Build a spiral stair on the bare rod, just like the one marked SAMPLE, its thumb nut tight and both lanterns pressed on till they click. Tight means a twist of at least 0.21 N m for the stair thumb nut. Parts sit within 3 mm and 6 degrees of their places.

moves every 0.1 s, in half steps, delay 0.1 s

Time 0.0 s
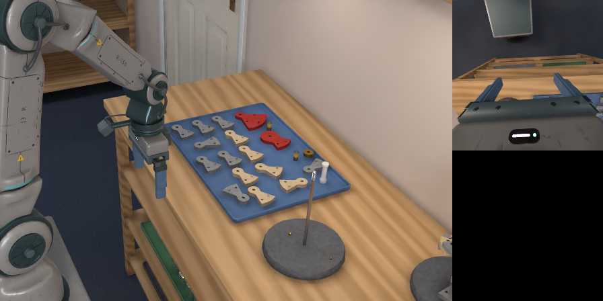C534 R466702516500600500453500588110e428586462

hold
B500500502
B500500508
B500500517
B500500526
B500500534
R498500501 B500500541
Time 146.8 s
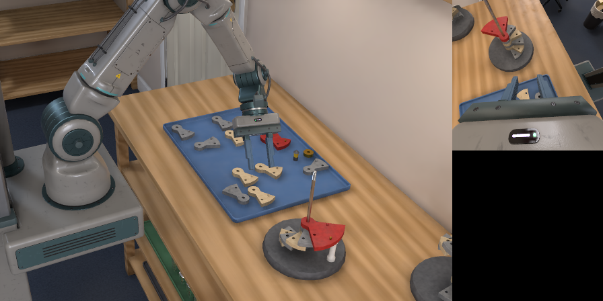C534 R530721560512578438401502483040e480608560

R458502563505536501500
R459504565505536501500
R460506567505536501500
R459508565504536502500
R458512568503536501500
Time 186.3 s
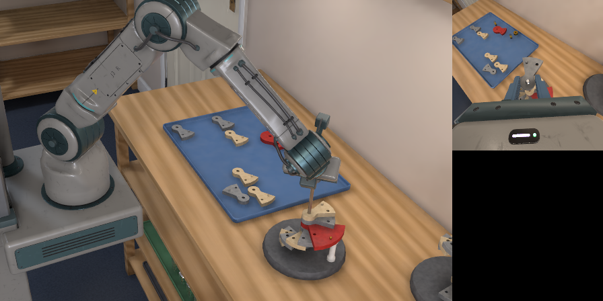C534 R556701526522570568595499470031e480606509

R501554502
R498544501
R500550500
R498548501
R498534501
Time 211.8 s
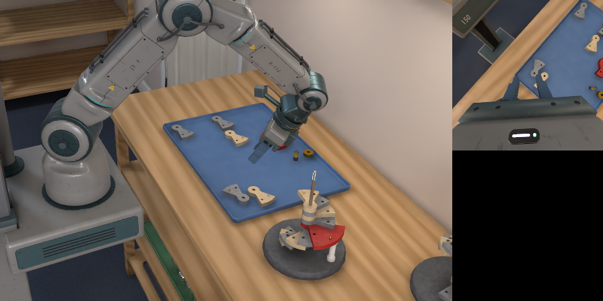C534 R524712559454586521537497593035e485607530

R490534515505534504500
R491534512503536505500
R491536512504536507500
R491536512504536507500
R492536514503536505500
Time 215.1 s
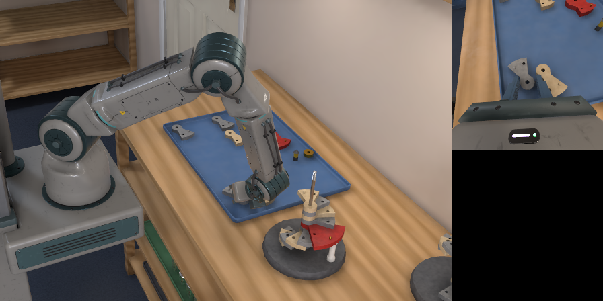C534 R520751570479571568596500529035e502629512

R500504500
hold
R500500500
R500498500500500500486
hold
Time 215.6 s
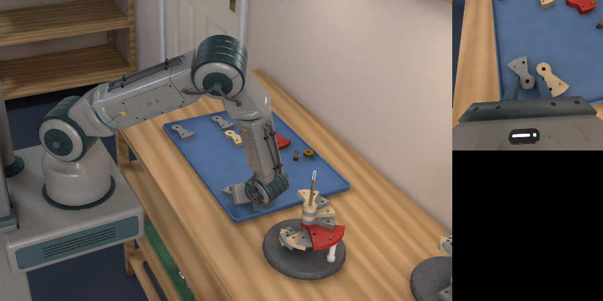C534 R520752570479571567596500529035e503630512

R500500500
hold
hold
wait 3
R500484500
R500466500
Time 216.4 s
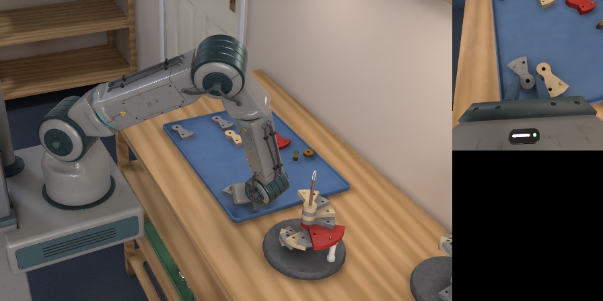C534 R520752570479571568596500529030e503630512

R498448501
R498440501e468454505
R500436500
R499436498
R501434497
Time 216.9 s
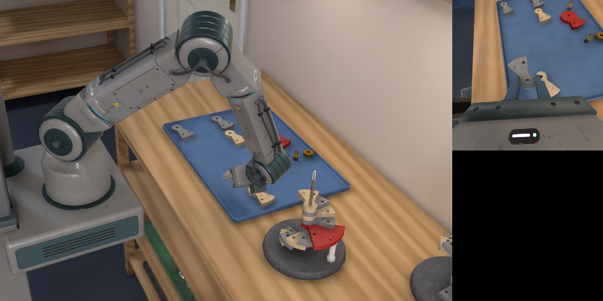C534 R520737570480571567596500529030e495619514

R502434499
R508432493
R513430486501502502500
R523426471501504502500
R529424458500506500500
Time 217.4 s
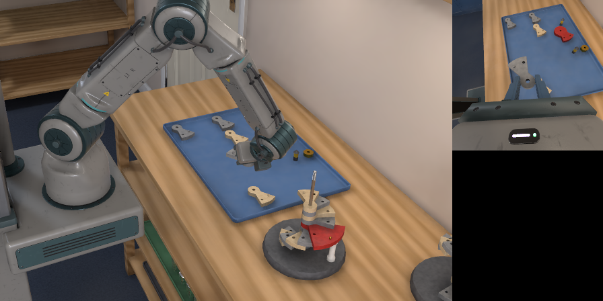C534 R522719567480571568596500528030e484607517

R536422454500506500500
R539422455500506500500
R541426451500508500500
R544428447502508499500
R548434443503508501500
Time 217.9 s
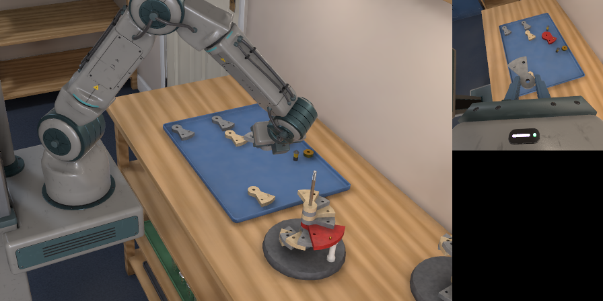C534 R532698555485571569598500522030e475600517

R551444436501508502500
R556462429500510500500
R560480424500512500500
R561496421500512500500e531534462
R558508425500510500500
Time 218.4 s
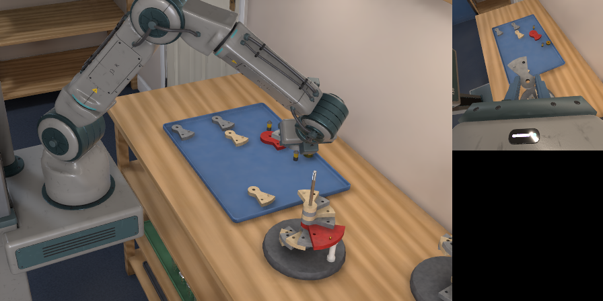C534 R547687536491571570599501513030e477603512

R544520445500508500500
R526528469500506500500
R513524486
R504516495
R502510499
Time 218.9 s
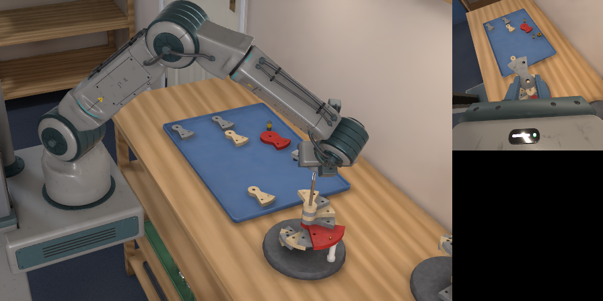C534 R555692525494571570600501507030e484611505

R500506500
R500504500
hold
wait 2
R502500499
R502502499
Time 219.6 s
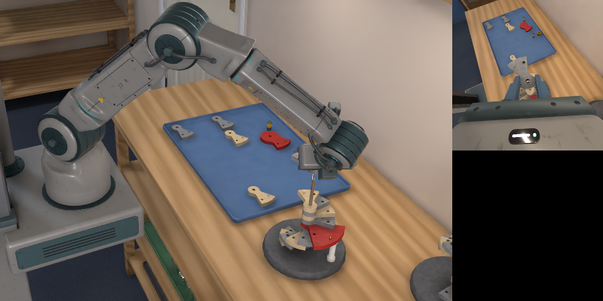C534 R555694525494571570600501507030e484612504

R500506500
R500506500
R500506500
R500506500
hold
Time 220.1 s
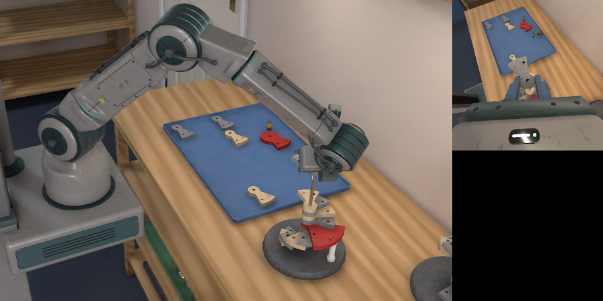C534 R556695525494571570600501508030e485612504

R500502500
R500502500
hold
hold
hold
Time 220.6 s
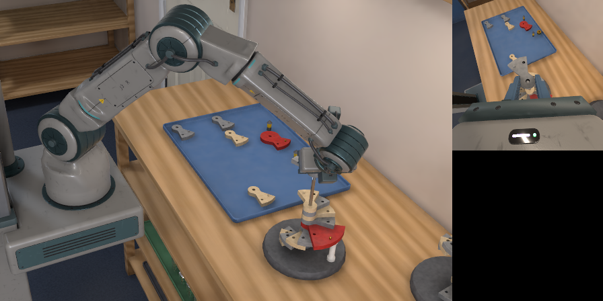C534 R556696525494571570600501508030e485612504

R500506500
R500512500
R500520500
R500524500
R500528500
R500532500
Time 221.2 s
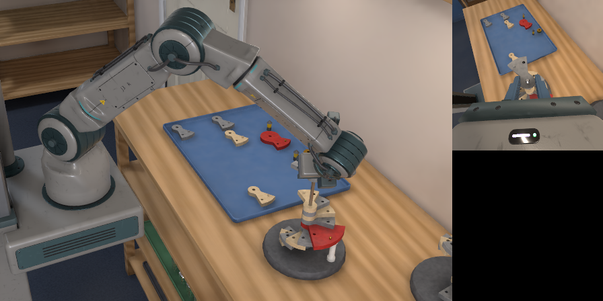C534 R556700525494571570600501508030e487614503

R501546502500500500500
R501544502
R498546501
R498544501
R499534503
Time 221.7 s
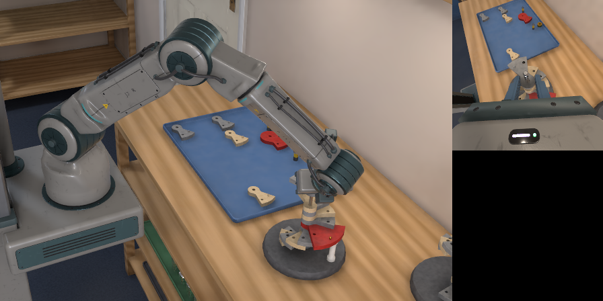C534 R556710525494571570600500508030e490618502

R499520503
R498510501
R498506501
R498504501
hold
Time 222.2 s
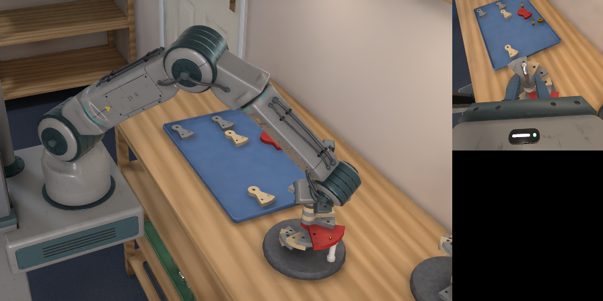C534 R555716525494571570600500508030e492621501

R500502500
hold
hold
hold
R499500503500502500500
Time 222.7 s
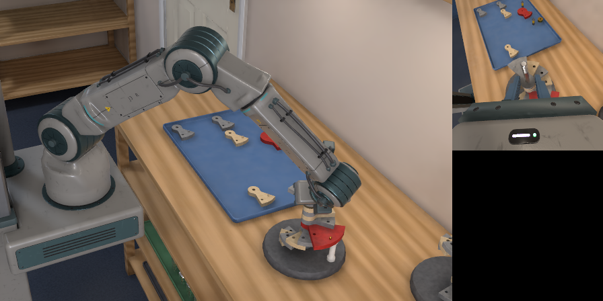C534 R555716525494571570600501508030e492621501

R499502503
R499506503
R498508501
R498508501
R500506500
